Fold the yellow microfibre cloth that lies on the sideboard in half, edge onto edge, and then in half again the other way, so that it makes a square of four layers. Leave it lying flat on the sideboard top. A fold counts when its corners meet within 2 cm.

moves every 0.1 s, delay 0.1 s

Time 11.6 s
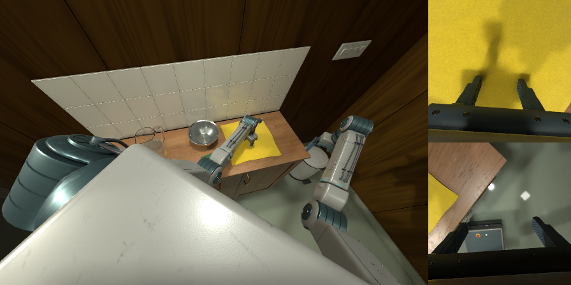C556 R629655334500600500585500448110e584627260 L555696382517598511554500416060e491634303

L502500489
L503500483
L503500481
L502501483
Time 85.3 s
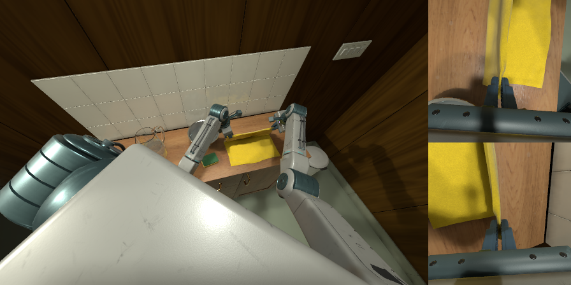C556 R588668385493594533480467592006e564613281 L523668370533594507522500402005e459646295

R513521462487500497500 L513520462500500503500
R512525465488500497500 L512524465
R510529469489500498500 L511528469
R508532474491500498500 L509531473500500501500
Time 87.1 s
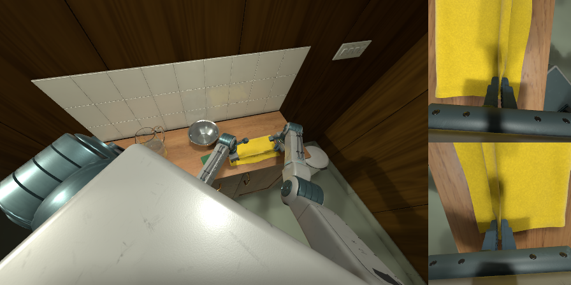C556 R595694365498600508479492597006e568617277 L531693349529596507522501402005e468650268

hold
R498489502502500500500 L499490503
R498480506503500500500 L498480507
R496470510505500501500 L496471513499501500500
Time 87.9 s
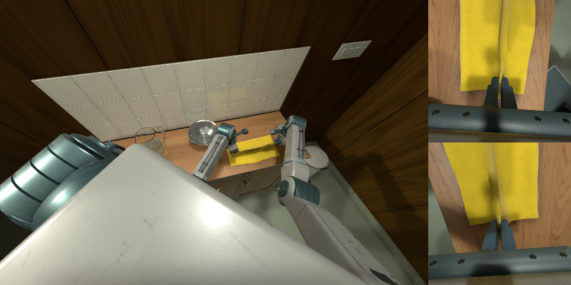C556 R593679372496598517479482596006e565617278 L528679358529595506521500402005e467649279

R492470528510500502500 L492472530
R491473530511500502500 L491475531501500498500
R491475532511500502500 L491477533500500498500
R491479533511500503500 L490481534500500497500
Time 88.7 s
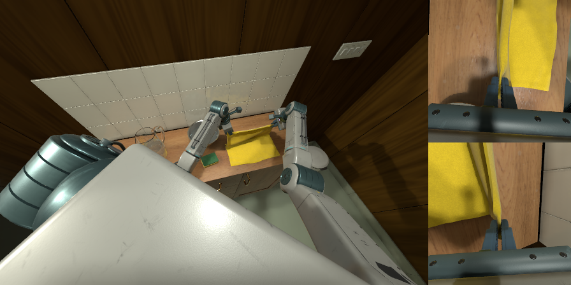C556 R588666393491592539480460589006e566609284 L523667378534594507521500402005e460644300

L499498503
R502501492499500500500 L502502493
R504505483496500499500 L504507486
R506510474493500499500 L505512479
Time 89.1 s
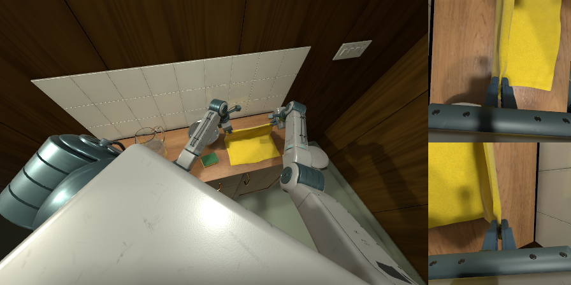C556 R588666393492591540480459589006e566609284 L523668379534594507521500402005e459644301

R508514469491500498500 L506515475500500501500
R509518467490500498500 L508518471499500502500
R509521466489500498500 L508521470
R509523468489500498500 L508523471500500502500
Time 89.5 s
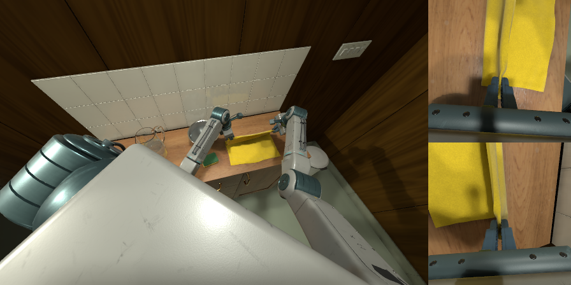C556 R590672384493595531480469593006e565613281 L525673371533594507521500402005e461646294

R508525470490500498500 L507523473500500502500
R507527471490500497500 L506524474
R506528472490500497500 L506525474500500502500
R506529474491500498500 L505526474500500502500
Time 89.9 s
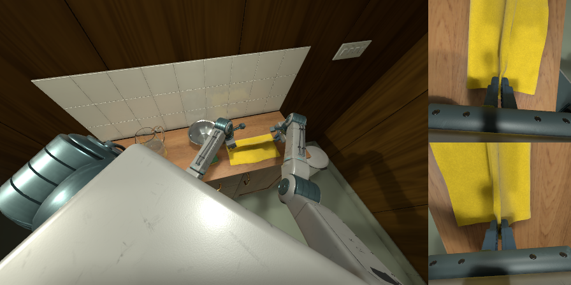C556 R593681373496598518479481596006e565617278 L527682362531595507521500402005e464649284

R505527477493500498500 L505525476
R504523482494500499500 L505521480
R503518486496500499500 L503516485500500501500
R502510491497500499500 L502508491
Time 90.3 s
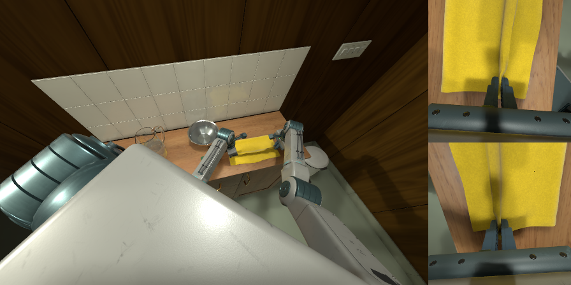C556 R595691366498600510479490597006e566618277 L529691354529595506521500402005e466650274

L500503496
hold
L499499499
hold
hold
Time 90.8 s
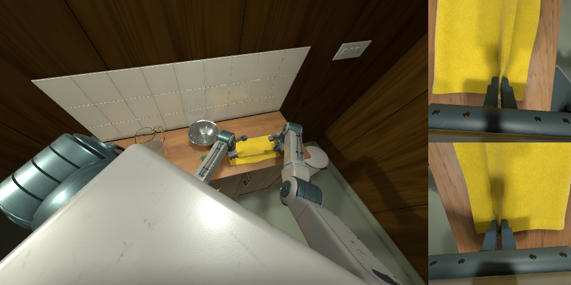C556 R595693365499600508479492597006e567618277 L529693353529596506521500402005e467650272

R500495497 L500496498
R501492494 L500494497
R501493492 L501495495
R502497491499499500500 L501498495
R502503492 L501502496
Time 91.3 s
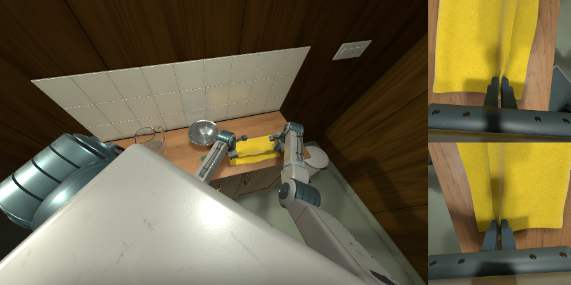C556 R595691363499600508479492597006e566620275 L529692352529596506521500402005e467650271

R502506494499500500500 L501504497
R500505497499500500500 L500504498
R500502498
hold
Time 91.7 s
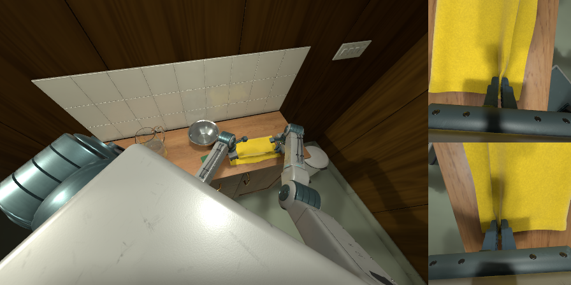C556 R596693362498600506478493597006e566621274 L530693351529596506521500402005e467650271

hold
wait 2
R500498499500500500534 L500499499500500500535
hold
hold
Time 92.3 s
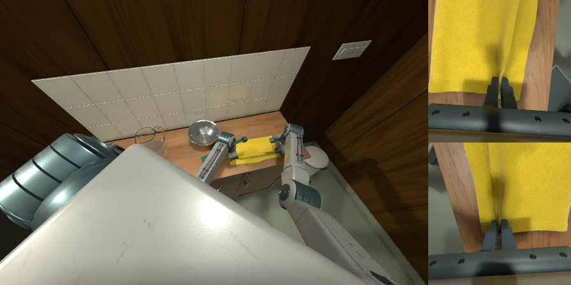C556 R596694362498600506478494597006e566620275 L530693351529596506521500402005e467650270

hold
hold
hold
hold
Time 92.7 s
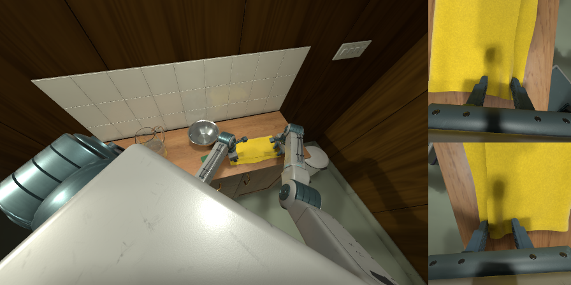C556 R596693362498600506478494597040e567620275 L530693351529596506521500402040e467650270

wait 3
R500496496 L501495497
R500493493 L501492494500499500500
R501488491500501499500 L502486492
R502482491 L501482492
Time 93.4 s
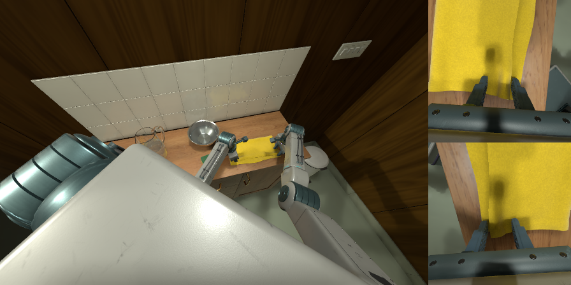C556 R596692360499600506478494597040e565622273 L530691350529596506522500402040e468650269

R502478494 L500478494
R502478496 L499479496
R501485498 L499485498
L500492499
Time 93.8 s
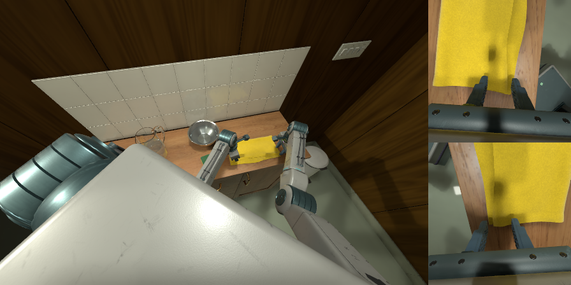C556 R597685359499600506479494598040e564624271 L530684349529596507522500403040e469649268

hold
hold
hold
R506492497499504503500 L499498500500494501500
R513485494498508506500 L498498502499488501500
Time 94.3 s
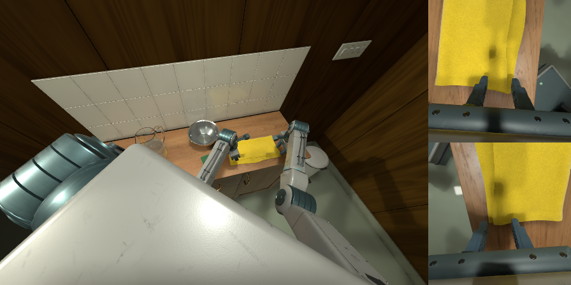C556 R597685359499600506479494598040e564624271 L530684348529596506523500403040e470649268

R521479492497512509500 L498498504498483502500
R525476491497514511500 L498498504498480503500
R527474491496516512500 L498498504498479503500
R528474490496516512500 L497498504498478503500
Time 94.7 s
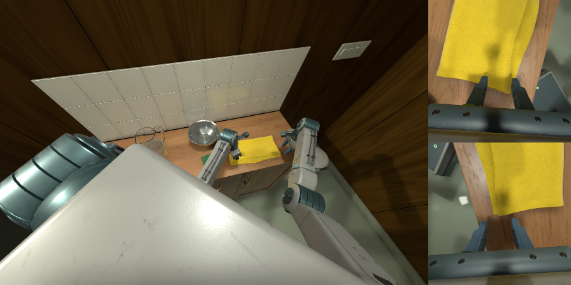C556 R604678356489599503494496600040e574621272 L529684350524596510542499409040e472649267

R530476490498516513500 L497498505498478503500
R532479489501516513500 L496498505498478503500
R534482489502516513500 L497498505498479503500
R535482489503515513500 L497498504498479503500
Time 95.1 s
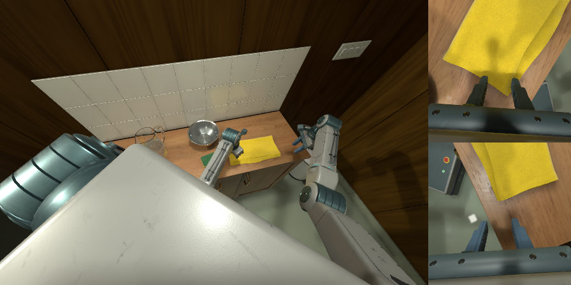C556 R615670353474596505515499599040e587617270 L528684352518598513565498424040e474648268

R535483489503515513500 L497498504498479503500
R534484489503515513500 L497498504498479503500
R530485491503514512500 L497500505498478503500
R525487492503511510500 L496502505497478502500
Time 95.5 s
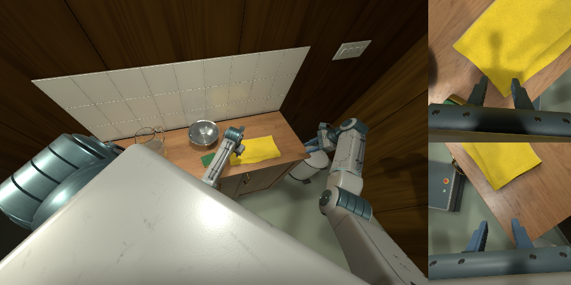C556 R627665350461591514533499594040e599614266 L527683354510598514583499444040e477647270

R516491494502507506500 L496503505497478501500
R507494497 L496504505497479500500
L496504505497479500500
L496503505497479500500
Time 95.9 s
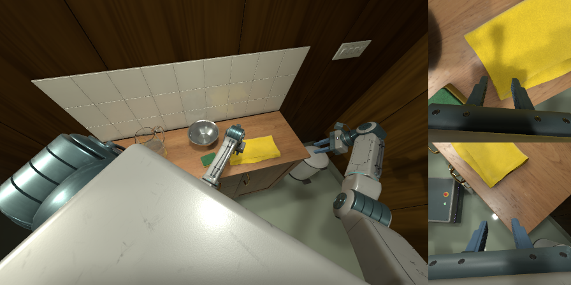C556 R633662348456588520541500591040e603613264 L526685356505599513595499468040e477647273

L496504504497478501500
L496504504497478501500
L497504504497479501500
L497503505497479500500
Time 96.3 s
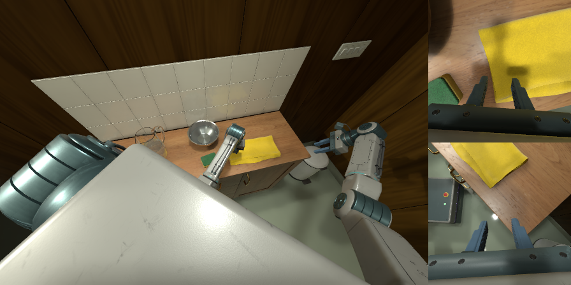C556 R633662348456588520541500591040e603613264 L525687357501600510600499494040e477647276

L497502504497481500500
L496502503498484500500
L497501502499490500500
hold
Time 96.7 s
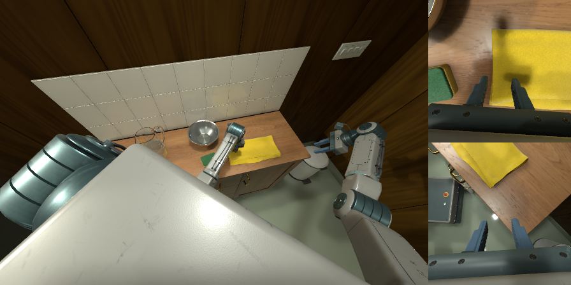C556 R633662348456588520540500591040e603613264 L524688359499600506599500517040e477646279

hold
hold
hold
L499501500
L499503500
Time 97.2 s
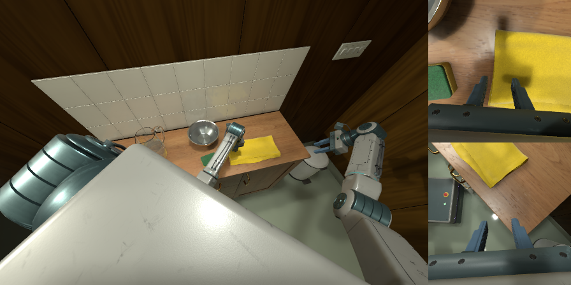C556 R633662348456588520540500591040e603613264 L524688359499600506598500519040e477646279

L499505499
L499505499499500500500
L499505499
L499505500
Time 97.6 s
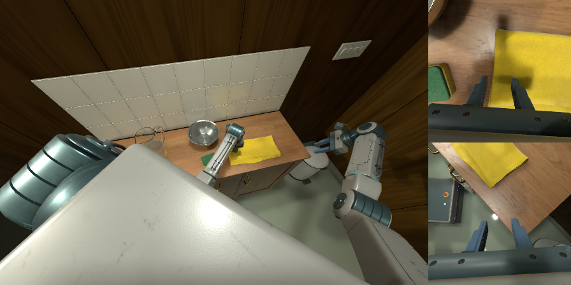C556 R633662348456588520540500591040e603613264 L524690359499600506598500519040e476646279

L499505499
L499505499
L499505499
L499505500
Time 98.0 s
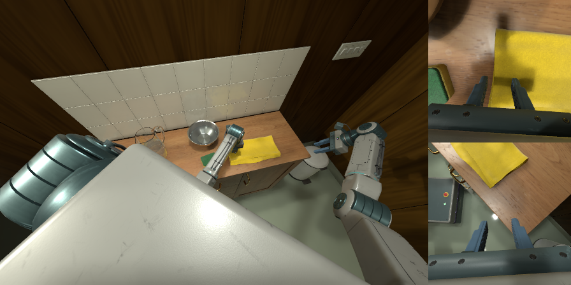C556 R633662348456588520540500591040e603613264 L524693359499600505598500519040e476647280

L499505500
L499505500
L499505499
L499505499
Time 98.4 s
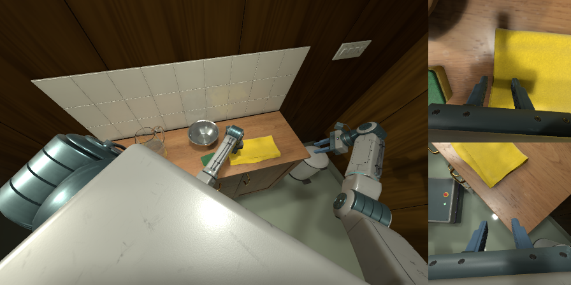C556 R633662348456588520540500591040e603613264 L524695359499600505598500519040e476647280

L499505499
L499505499
L499506499
L499498499
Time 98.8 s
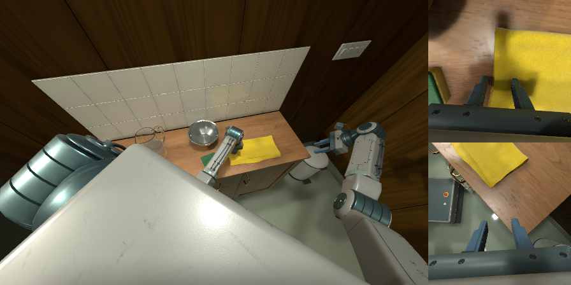C556 R633662348456588520540500591040e603613264 L524696360500600506598499519040e476647280

hold
hold
hold
hold
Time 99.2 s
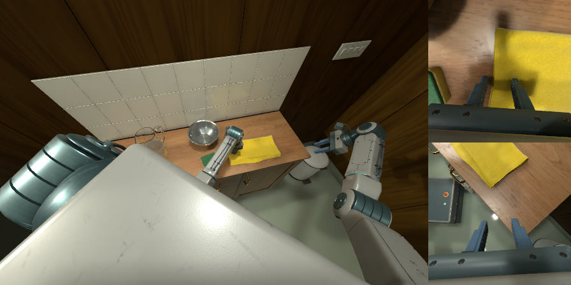C556 R633662348456588520540500591040e603613264 L524696359499600505598500519040e475647280

hold
L499501499
L499501500500500501493
L499501500
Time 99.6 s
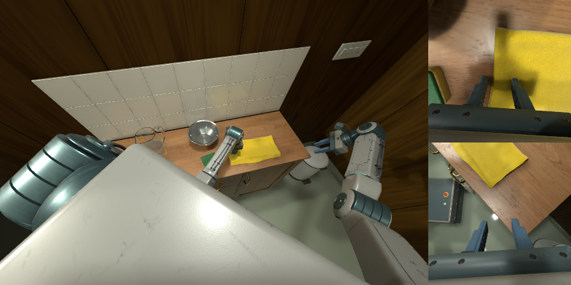C556 R633662348456588520540500591040e603613264 L524696359499600506598500519040e476647280

hold
hold
L499501499500500500493
hold
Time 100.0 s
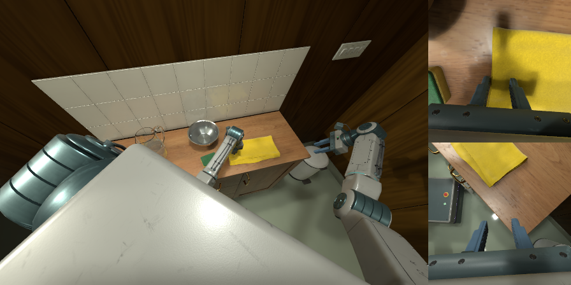C556 R633662348456588520540500591040e603613264 L524696359499600506598500519026e476647280

L499501499500500500493
hold
L499501499500500500493
hold
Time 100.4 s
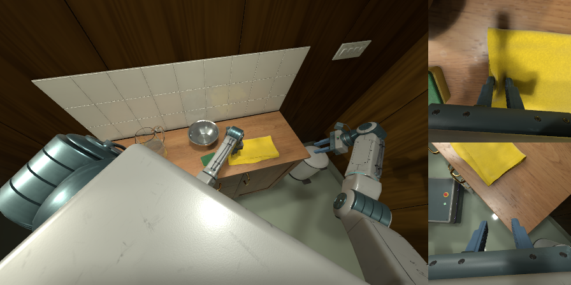C556 R633662348456588520540500591040e603613264 L524696359499600506598500519013e476647280

L498501499500500501496
hold
L498501499500500500497
hold
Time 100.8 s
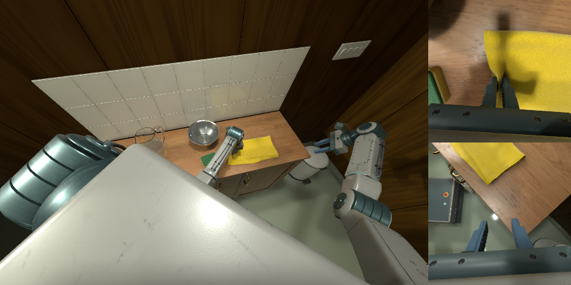C556 R633662348456588520540500591040e603613264 L524696359499600506598500519006e476647280

L498500499
L496496499
L494492498499501501497
L491490498
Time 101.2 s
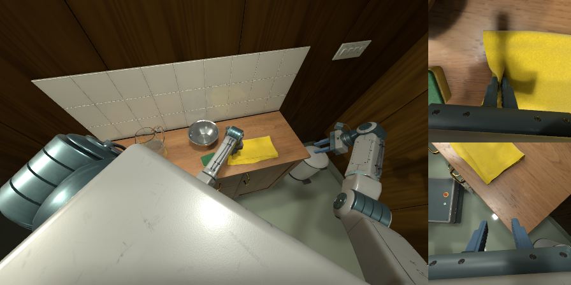C556 R633662348456588520540500591040e603613264 L524695359499600506598500519006e475647279

L491490498500500500504
L493493498
hold
hold
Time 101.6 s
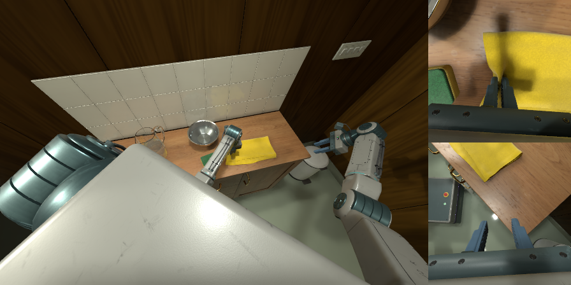C556 R633662348456588520540500591040e603613264 L521693358499600506598500519006e474647279

hold
hold
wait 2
L502488500
L506477501
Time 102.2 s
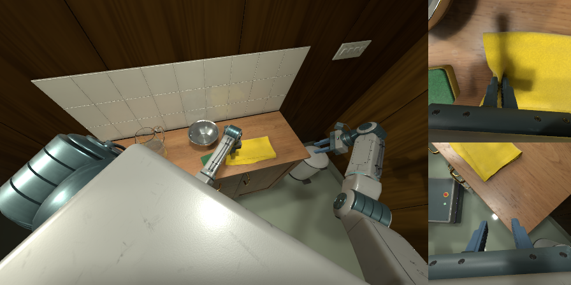C556 R633662348456588520540500591040e603613264 L521692358499600506598500519006e474647279

L513466502499500499500
L520461503497501498500
L528459504495501496500
L534462505493501495500
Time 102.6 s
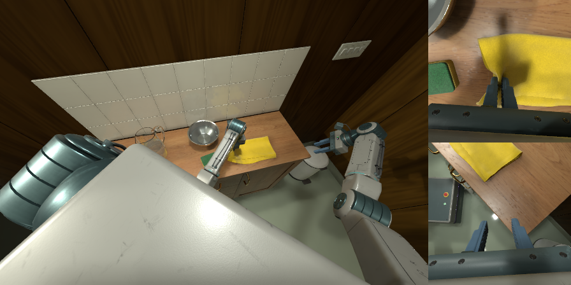C556 R633662348456588520540500591040e603613264 L528679360501600503598498518006e481645283

L540468506491501494500
L545474507490501494500
L548482507491501496500
L549489507493502498500
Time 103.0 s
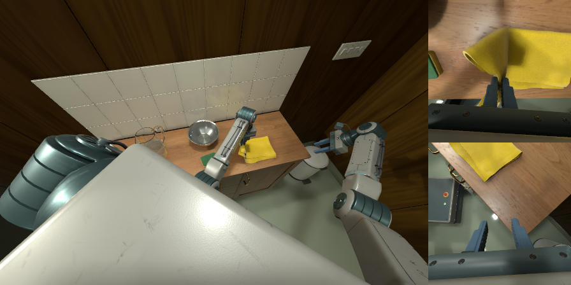C556 R633662348456588520540500591040e603613264 L541671362507600493598494518006e488640290

L550497507495502500500
L550504507
L548512507
L546518507502500499500
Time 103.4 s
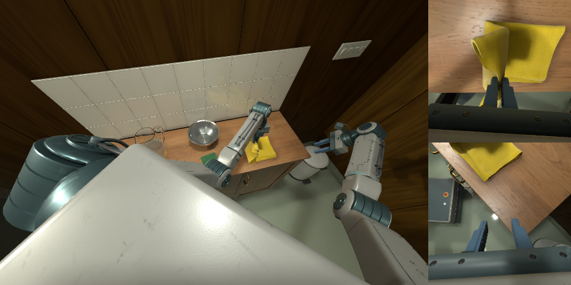C556 R633662348456588520541500591040e603613264 L559670364506599487599496516006e500631299

L542526507503500499500
L538531506504500499500
L531535505504500498500
L525535504
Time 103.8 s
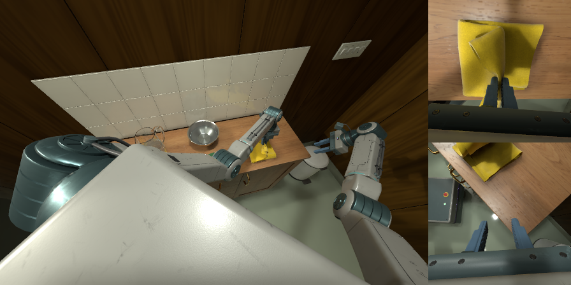C556 R633662348456588520541500591040e603613264 L574680367506599489599496516006e508622305

L516530503
L510522502
L504513501501500499500
hold
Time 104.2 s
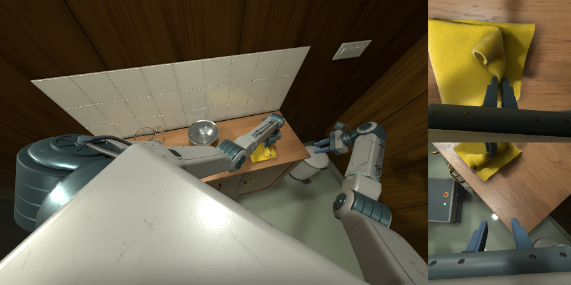C556 R633662348456588520540500591040e603613264 L581691368507599491599494516006e512615311

hold
hold
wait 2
L497499500
hold
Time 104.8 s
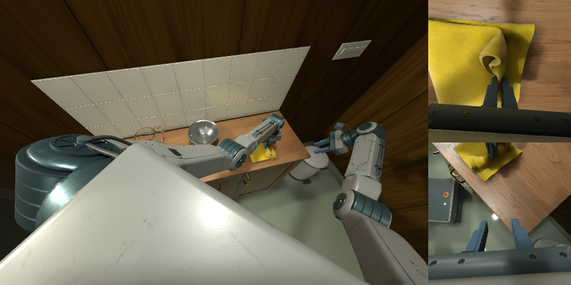C556 R633662348456588520540500591040e603613264 L581691368508599492599494516006e513614312

L497499499
hold
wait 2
L499498499500494499500
L499498499500488499500
